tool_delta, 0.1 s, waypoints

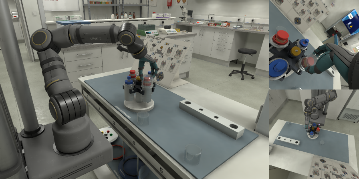R 57 283 759, 1 100 -2, 83 0 56, 43, tips 12 10 104, 18 66 105, 3 66 105. Base. Camera 462, 0 42 91, 100 -1 0

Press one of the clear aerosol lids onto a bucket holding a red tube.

R500499509500500500485t501521496i499489498m500491498 B500499500
